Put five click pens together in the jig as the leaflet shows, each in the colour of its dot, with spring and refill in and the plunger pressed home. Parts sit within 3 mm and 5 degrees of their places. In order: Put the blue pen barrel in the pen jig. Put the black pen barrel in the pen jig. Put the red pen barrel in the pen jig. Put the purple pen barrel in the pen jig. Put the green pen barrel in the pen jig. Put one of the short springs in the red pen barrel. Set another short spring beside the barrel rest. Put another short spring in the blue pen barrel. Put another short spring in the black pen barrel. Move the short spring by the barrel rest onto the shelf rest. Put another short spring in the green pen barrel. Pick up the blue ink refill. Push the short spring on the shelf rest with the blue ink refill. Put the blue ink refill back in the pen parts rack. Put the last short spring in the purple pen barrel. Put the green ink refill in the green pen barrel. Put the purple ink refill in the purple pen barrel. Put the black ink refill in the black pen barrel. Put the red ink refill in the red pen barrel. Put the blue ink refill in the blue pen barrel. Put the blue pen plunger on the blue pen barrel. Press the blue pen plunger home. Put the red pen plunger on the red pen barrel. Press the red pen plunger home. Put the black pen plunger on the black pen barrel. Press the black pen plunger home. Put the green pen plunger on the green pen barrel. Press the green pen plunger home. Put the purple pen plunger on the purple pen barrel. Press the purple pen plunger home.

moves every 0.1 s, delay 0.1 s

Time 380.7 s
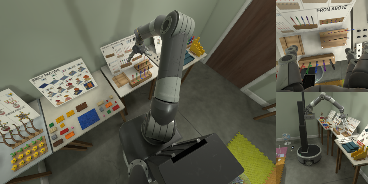C559 R499677453493596528591494542152t500408676i530624657m500590678r470624657e539559356 E475560

R491501516506497505500e507508504
R494501508e505505502
R498500502502500501500
R500500500
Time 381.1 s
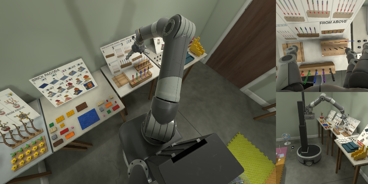C559 R495678460485593534589497546152t500407676i530624657m500590678r470624657e541563358 E475560

hold
hold
hold
hold
hold
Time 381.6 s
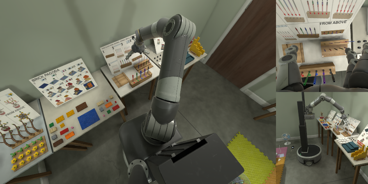C559 R495678460485592536589497545152t500407676i530624657m500590678r470624657e541563358 E475560

hold
R513500503498501499500t500504500m500496500
R526500507496502498500t500512500m500488500
R536501509496503497500t500513500m500488500
R539503508495504496500t500511500m500489500
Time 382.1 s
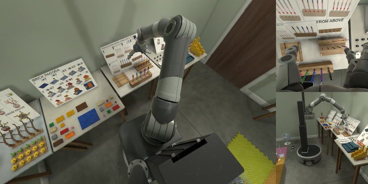C559 R501678461487593533590496544149t500412676i530624657m500585678r470624657e543564358 E475560

R541505508494504496500t500508500m500489500
R542507510494504496500t500507500m500489500e507518508
R542510510493505495500t500506500m500489500e504522511
R540514508492506494500t500506500m500489500e498524514
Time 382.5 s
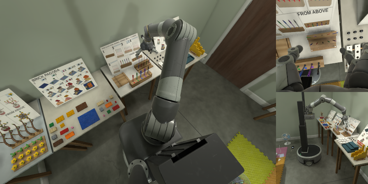C559 R519680465494596526592495539122t500424676i530624657m500570678r470624657e546569361 E475560

R533522507492505494500t500507500m500489500e494528515
R527529506493505494500t500508500m500489500e492533516
R520535504495504495500t500509500m500489500
R513537503496503496500t500509500m500488500
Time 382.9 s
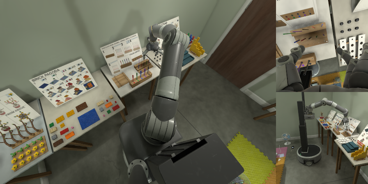C559 R535689468504599514594492532102t500432676i530624657m500557678r470624657e545582367 E475560

R506537502t500509500m500488500
R501536502t500509500m500488500
R500532501500500499500t500509500m500488500
R500527502t500509500m500488500
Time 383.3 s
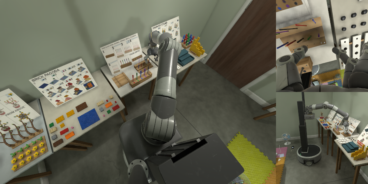C559 R538706468507599510595490530078t500441676i530624657m500543678r470624657e542596372 E475560

R499521502501500500500t500509500m500487500
R499516501t500511499m500487499
R500508501t500511500m500487500
Rt500512500m500488500
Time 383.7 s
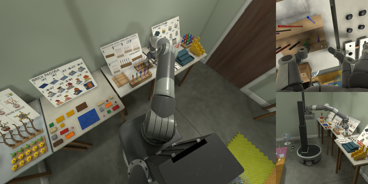C559 R538716469508599510595490530053t500451676i530624657m500528678r470624657e541603373 E475560

Rt500512500m500495500
Rt500513500m500495500
Rt500513500
Rt500513500
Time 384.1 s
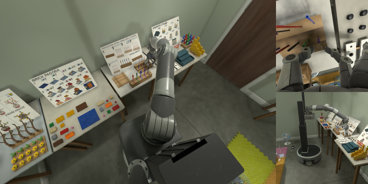C559 R538716469508599510595490530030t500465676i530624657m500519678r470624657e540604374 E475560

Rt500513500
Rt500506498i500499502m500491497r500499501
Rt500503500i500501500m500499500r500501500
Rt500504498i500500501m500496498r500500501
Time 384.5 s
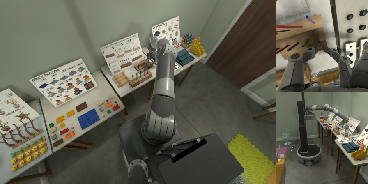C559 R538716469508599510595490530013t500478676i530624657m500515678r470624657e540604374 E475560

R500503500t500503500m500504501r500500499
R500507499
R500508499i500501499
R500507500i500501499
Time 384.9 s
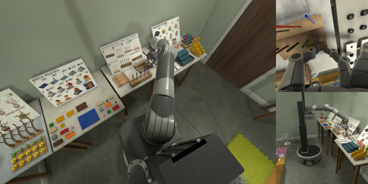C559 R538718469508599510595490530010t500481675i530624658m500514677r470623657e540605374 E475560

Rr500500501
hold
Rr500500501
hold
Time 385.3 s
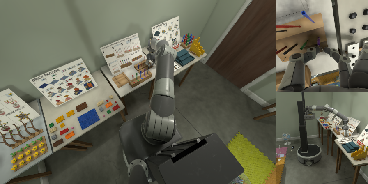C559 R538719469508599510595490530010t500482675i530625657m500516678r470625657e540606374 E475560

R500500500
hold
hold
Rr500501499
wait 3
R501500499r500502498
hold
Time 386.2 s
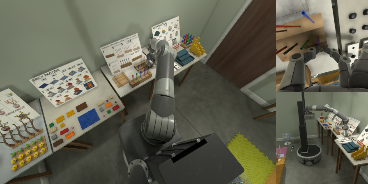C559 R538719469508599510595490530010t500482675i530625657m500516678r470623658e540606374 E475560

hold
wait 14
R500500501
hold
hold
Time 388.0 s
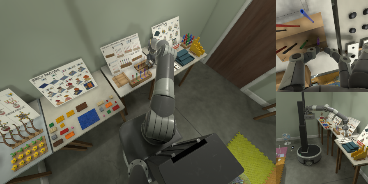C559 R538720469508599510595490530010t500482675i530625657m500516678r470623659e540606374 E475560

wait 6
Rt500502500m500497500r500502498
Rt500504500m500496500
Rm500495500
Rt500504500m500495500
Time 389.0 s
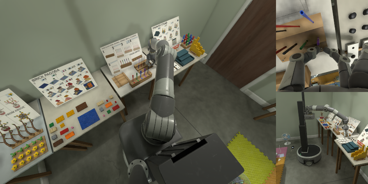C559 R538720469508599510595490530007t500483675i530625657m500514678r470622659e540606374 E475560

Rt500504500m500495500
Rt500499500m500499500
Rt500502499i500498502m500496498r500501499
Ri500493506m500494497r500498502
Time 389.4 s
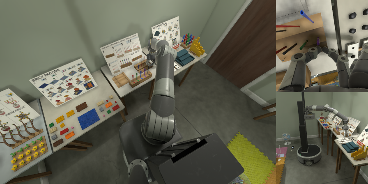C559 R538720469508599510595490530001t500486676i530625657m500511679r470622660e540606374 E475560

Rt500504498r500496504
Rt500504499i500492506r500495504
Ri500492506r500496503
Ri500492506r500496503
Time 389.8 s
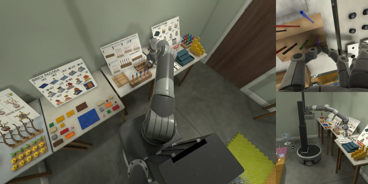C559 R538720469508599510595490530001t500486675i530618663m500510678r470617663e540606374 E475560

Ri500492505r500496503
Rr500496503
hold
Ri500497502r500498501
